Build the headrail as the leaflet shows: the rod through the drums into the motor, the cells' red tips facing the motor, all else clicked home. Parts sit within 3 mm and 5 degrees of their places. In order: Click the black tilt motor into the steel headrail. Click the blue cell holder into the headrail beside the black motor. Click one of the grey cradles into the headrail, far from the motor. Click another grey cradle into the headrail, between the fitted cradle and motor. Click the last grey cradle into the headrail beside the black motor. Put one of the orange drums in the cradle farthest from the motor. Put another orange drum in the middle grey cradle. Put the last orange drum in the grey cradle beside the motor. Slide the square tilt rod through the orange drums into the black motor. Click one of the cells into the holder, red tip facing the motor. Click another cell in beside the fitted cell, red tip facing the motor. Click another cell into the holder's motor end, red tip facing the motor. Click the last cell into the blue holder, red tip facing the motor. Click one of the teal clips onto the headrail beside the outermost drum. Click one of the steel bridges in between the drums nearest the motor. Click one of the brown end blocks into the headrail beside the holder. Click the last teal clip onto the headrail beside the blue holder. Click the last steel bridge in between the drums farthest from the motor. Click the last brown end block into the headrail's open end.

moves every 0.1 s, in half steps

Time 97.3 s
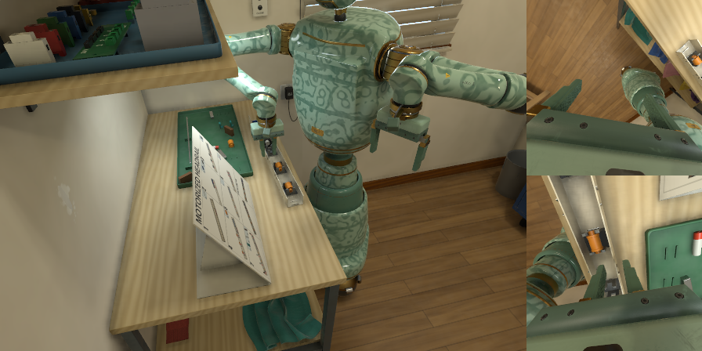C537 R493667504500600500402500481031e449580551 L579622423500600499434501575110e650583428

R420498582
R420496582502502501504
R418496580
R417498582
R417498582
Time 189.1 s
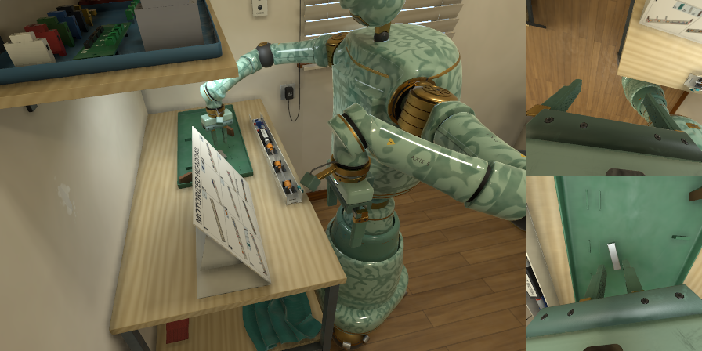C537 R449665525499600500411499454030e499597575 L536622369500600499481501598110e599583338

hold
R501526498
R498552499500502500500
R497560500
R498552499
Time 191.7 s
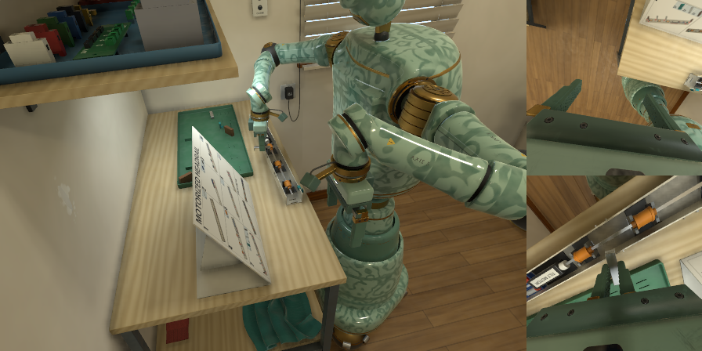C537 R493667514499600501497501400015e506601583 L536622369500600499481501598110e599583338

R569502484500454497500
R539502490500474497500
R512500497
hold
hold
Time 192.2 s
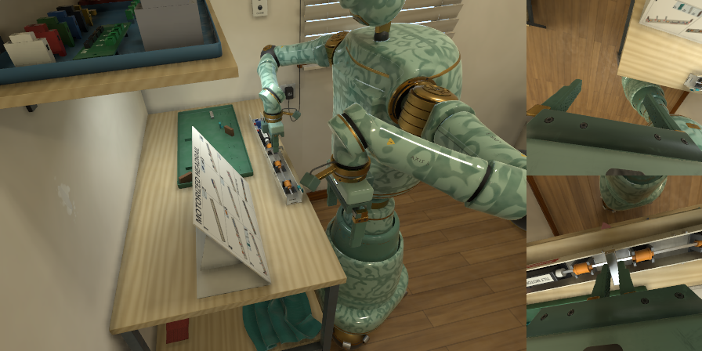C537 R502667511501600500519500402015e505602582 L536622369500600499481501598110e599583338

R498508503502500501500
R495514506
R497510508
R499504504
R500508500
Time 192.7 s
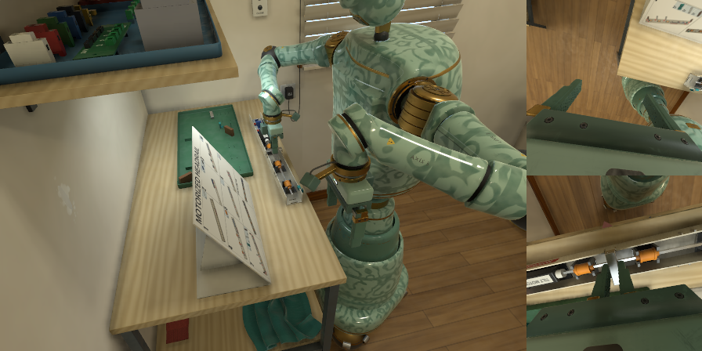C537 R501670512500600501519501402015e506603582 L536622369500600499481501598110e600583338

R501514498
R501510498
hold
hold
R501498498
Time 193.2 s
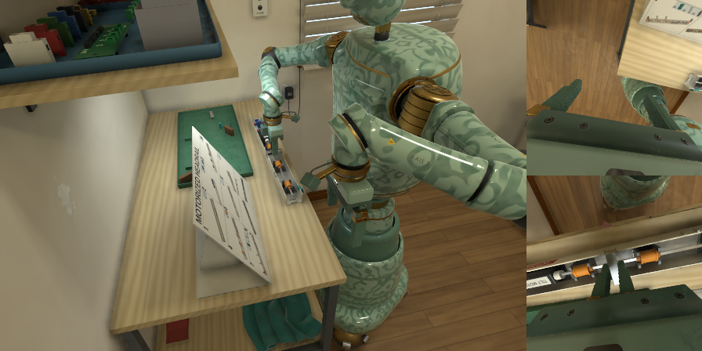C537 R501671512500600501519501402015e506604582 L536622369500600499481501598110e599583338

R501494498
R500492500
R500496503
R500504503
R500510500
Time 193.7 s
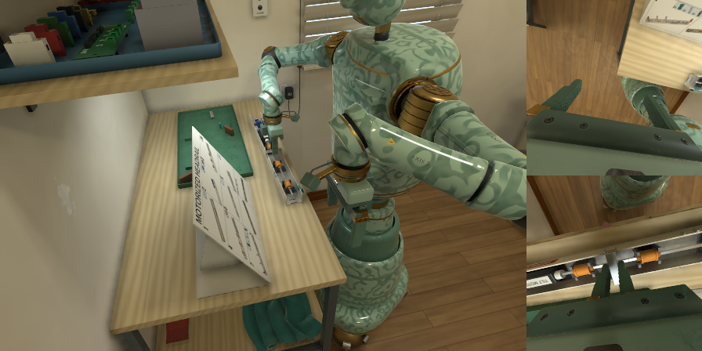C537 R501671513500600501519501402015e506604582 L536622369500600499481501598110e600583338

R500508500
hold
hold
hold
R500508500
R501516498
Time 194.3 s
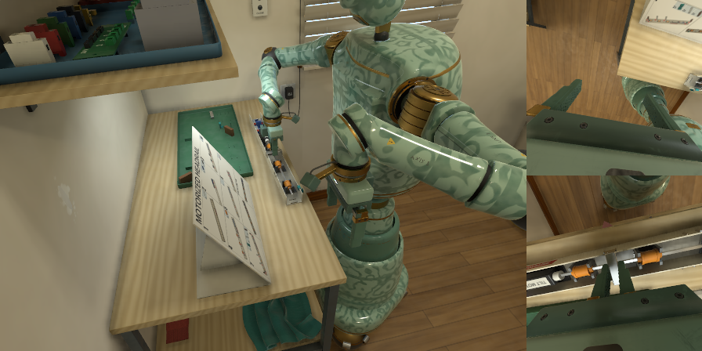C537 R501673513500600501519501402015e506605582 L536622369500600499481501598110e600583338

R501512498
hold
hold
hold
R500502500
R500498500500500500515
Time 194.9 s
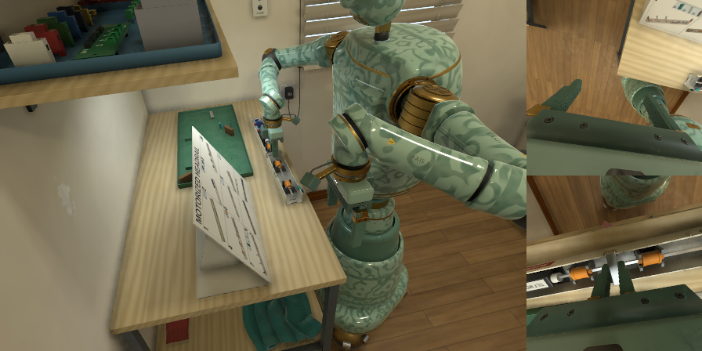C537 R501674513499600501519502402015e506605582 L536622369500600499481501598110e599583338

R500496500500500500509
R502492501
hold
hold
hold
hold
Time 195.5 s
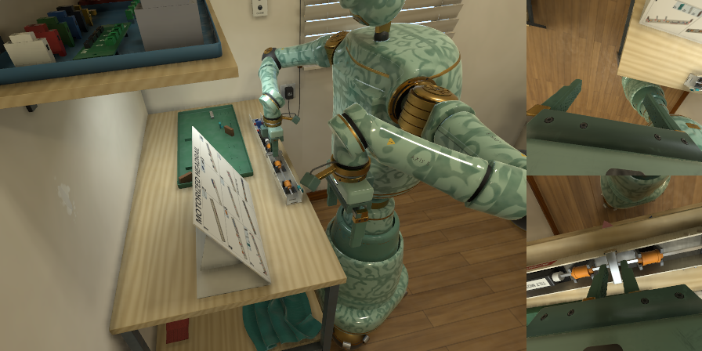C537 R501673513499600501519502402024e506605582 L536622369500600499481501598110e600583338

hold
R500482500
R495468506500502500500
R469472536500518500500
R439482567500538500500
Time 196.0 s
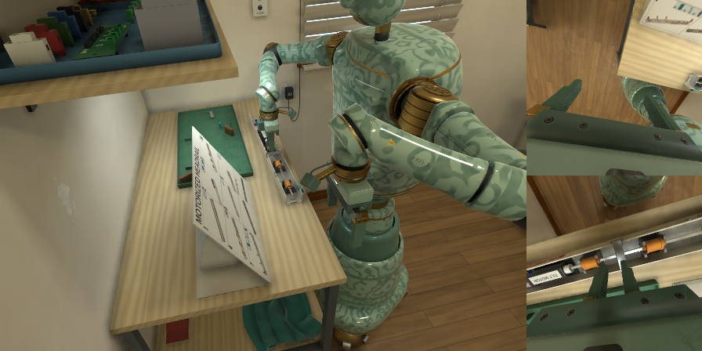C537 R497667518500600501509501400024e508601585 L536622369500600499481501598110e600583338

R424490585500548500500
R421496590500550500503
R419498589500550500500
R419496589500550500500
R418496590500550503500
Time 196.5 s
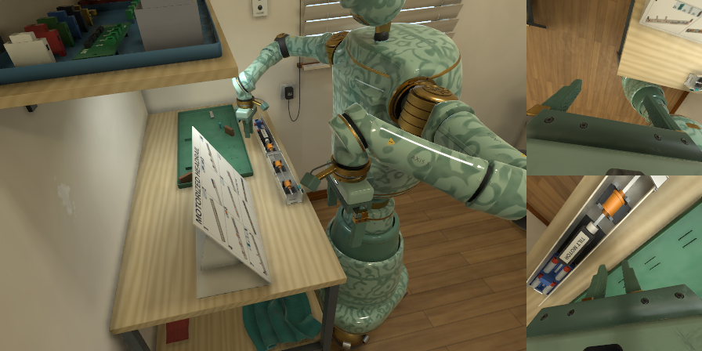C537 R475666543500600500462500408027e519596596 L536622369500600499481501598110e600583338

R418496590500548503500
R421496590500548500500
R422496589500548500500
R434498573502542501500
R450498553502530501500
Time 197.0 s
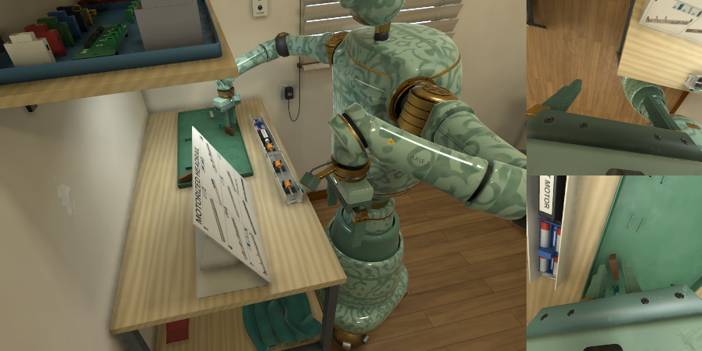C537 R456665566500600500427500432027e519595597 L536622369500600499481501598110e600583338

R473498527502516501500
R491500508
R500500500
hold
hold
hold
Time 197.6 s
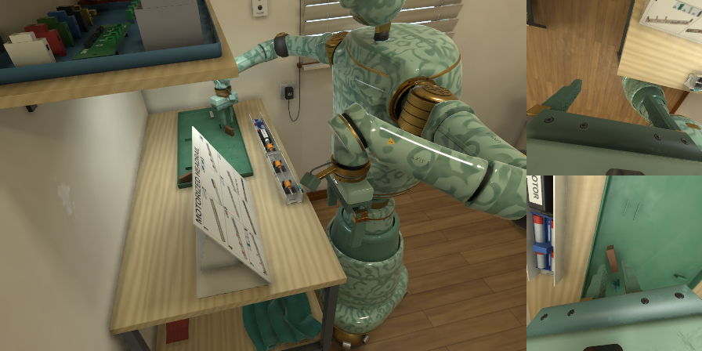C537 R454665568500600500424500435027e518595596 L536622369500600499481501598110e600583338

R502518501500502503500
R503536502
R503538502
R503532500e495504496
R501520498
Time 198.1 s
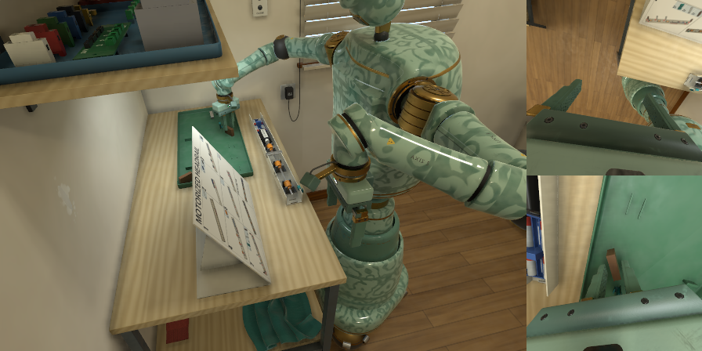C537 R454673569499600501424499435027e518597595 L536622369500600499481501598110e599583338

R500508500
hold
hold
R502498501500502500473
hold
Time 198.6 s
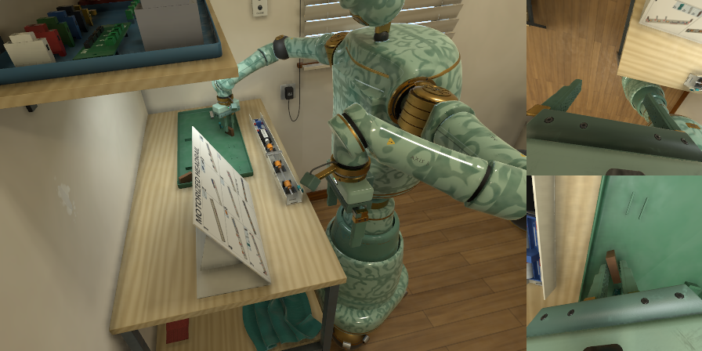C537 R454674569498600501423499436013e518597595 L536622369500600499481501598110e599583338

hold
hold
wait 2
R502462501500498500500
R507428508501492498500
R529434531502468494500
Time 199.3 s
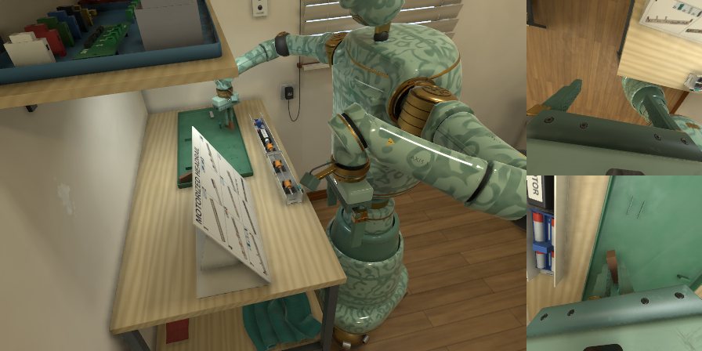C537 R455664570499600501427500432013e519595597 L536622369500600499481501598110e599583338

R554462554500444490500
R568486569500428487500
R574498574500422484500
R575502575497422485500
R572504573495424483500
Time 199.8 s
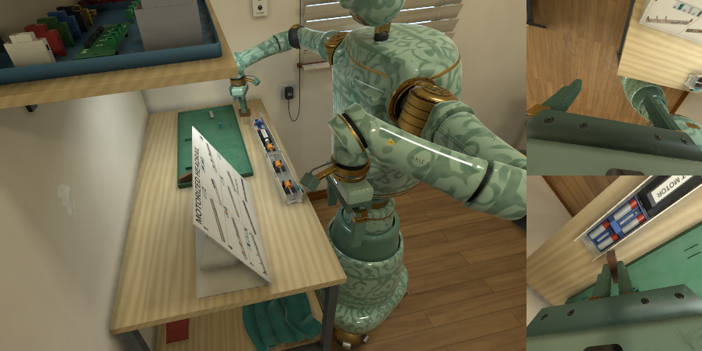C537 R475662589511599503487504401013e534590606 L536622369500600499481501598110e599583338

R563504563494434485500
R547502547494450488500
R527500527498472493500
hold
R502500501500498500500
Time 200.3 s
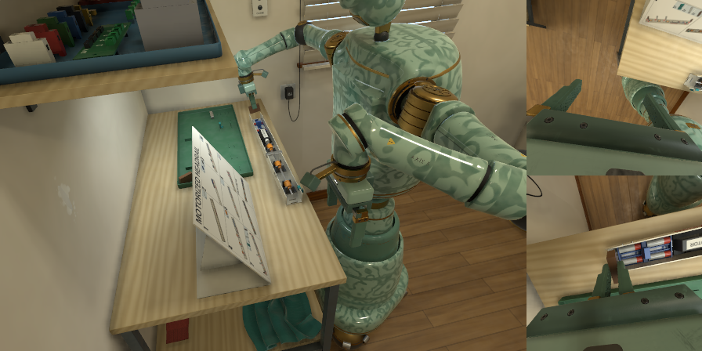C537 R483662597517598504519501402013e541588609 L536622369500600499480501598110e599583338

hold
hold
R500502503
R499506504499500502500
R499512504
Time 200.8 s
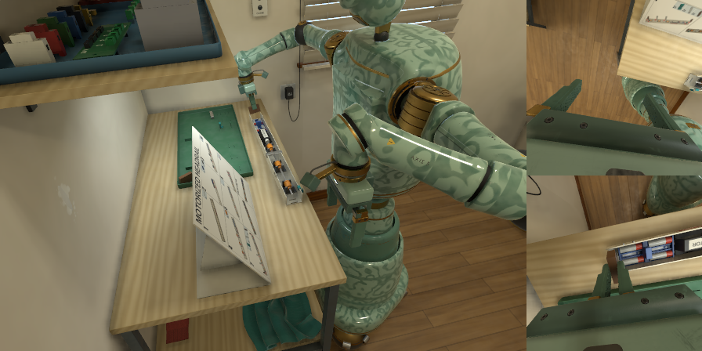C537 R483663598516599503519500402013e541588609 L536622369500600499481501598110e599583338

R499516502
R497510498
R495504496500500503500
R500510497495500519500
R506516499491500534500
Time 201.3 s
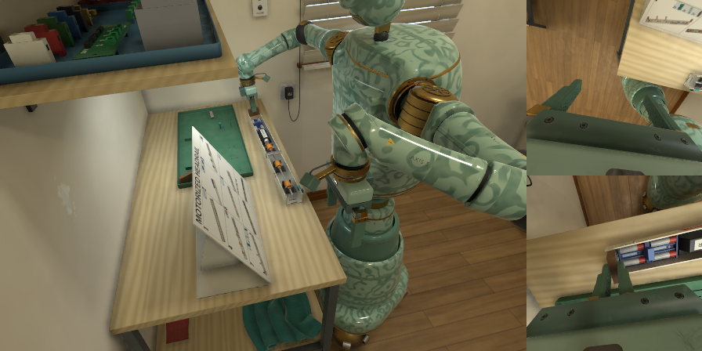C537 R483667598507600502519501402013e543588609 L535622369500600499481501598110e599583338

R509508502494500526500
R504500501497500510500
hold
hold
hold
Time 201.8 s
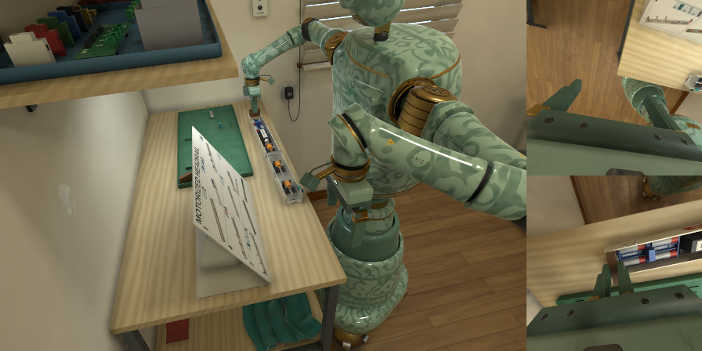C537 R483667598499600500519500402013e548585611 L536622369500600499481501598110e599583338

hold
hold
R503500500
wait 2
R504518501
R504536501
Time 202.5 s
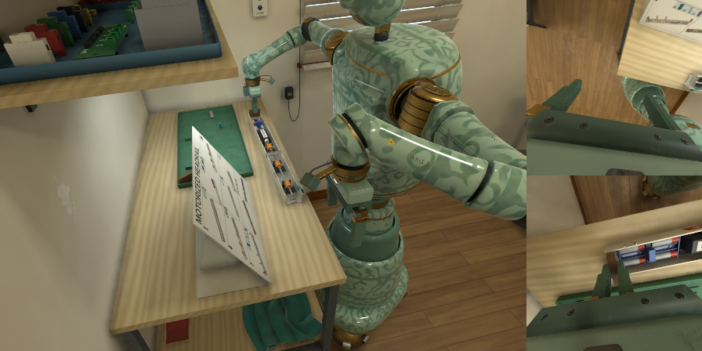C537 R483669598499600500519500402013e548586611 L536622369500600499481501598110e599583338

R503536500
R500526500
R501514498
hold
hold
hold
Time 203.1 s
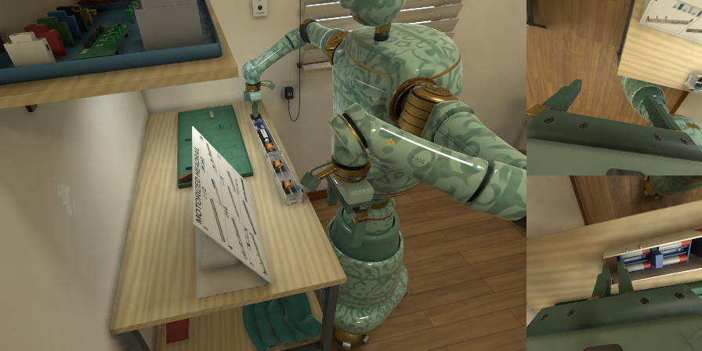C537 R483674598499600501519501402013e547587610 L536622369500600499481501598110e599583338

hold
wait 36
R502504497498500499515
R502500497498500499507
R500498500
R500496500
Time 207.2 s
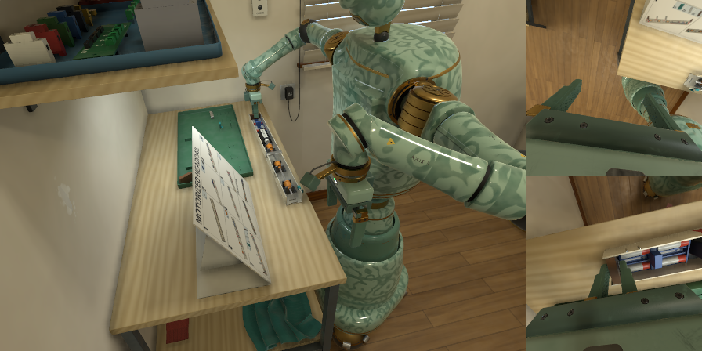C537 R484674598499600500519500402020e547587610 L536622369500600499481501598110e599583338

hold
hold
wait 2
R502478501
R496460499500504500500
R473466492500530500500
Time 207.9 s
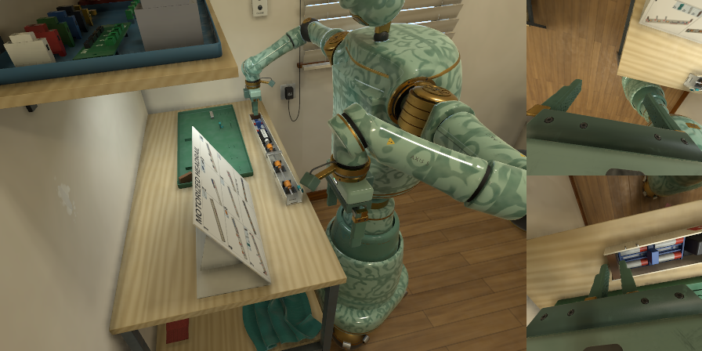C537 R483669598499600500518500402020e548586611 L536622369500600499481501598110e599583338

R450482483500558500500
R435490479500570500500
R433494478500572500500
R438496479500572500500e439516477
R438496479500572500503
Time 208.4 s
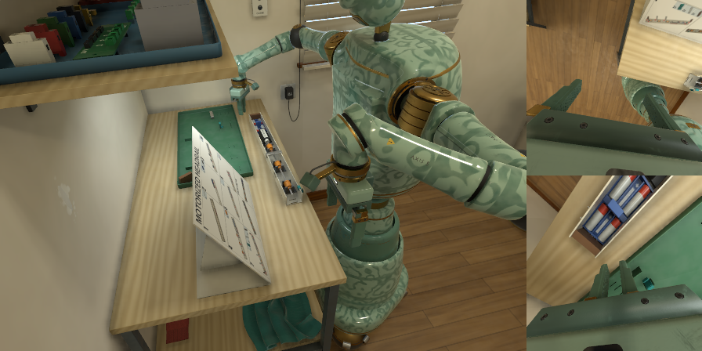C537 R467667593499600500457500410020e535591606 L536622369500600499481501598110e599583338

R435496479502572501500
R436498477500572500500
R436496477500574500500
R438496479500572500500
R441496481500566500500
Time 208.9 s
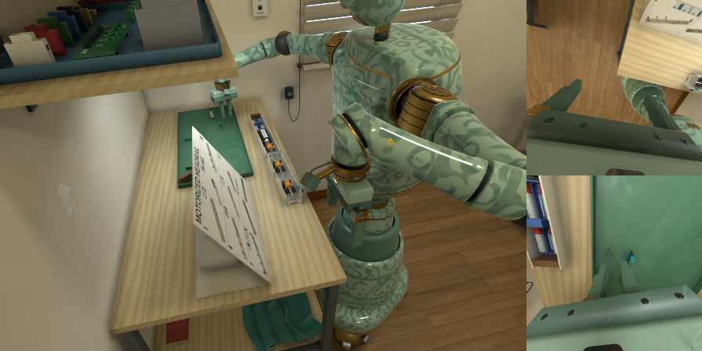C537 R450666587500600500409500459023e519594597 L536622369500600499481501598110e599583338

R450498483502556501500
R472498490502532501500
R492498497
hold
hold
